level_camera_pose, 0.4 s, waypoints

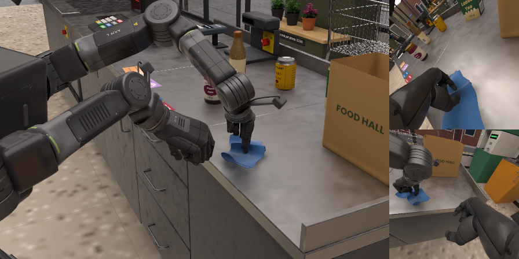R -16 450 852, 5 91 42, 99 0 -11, 27, tips 15 18 125, 15 76 125, 6 44 74, -10 40 66, -21 39 59. L 123 553 1088, 1 100 0, -22 0 -98, 3, tips 15 -35 123, 16 -62 123, 6 -44 66, -10 -41 59, -22 -40 53. Camera 568, -1 42 91, 100 2 0
R496612463505591542599500489027t500500500i500500500m500500500r500500500l500500500 L531638522501600500478500402003t500500500i500500500m500500500r500500500l500500500

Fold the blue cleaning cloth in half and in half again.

R496613463505591542599500489026m500500499l501500500 L531639522500600501478501402009t500504501i500496501m500500505r500501505l501501503
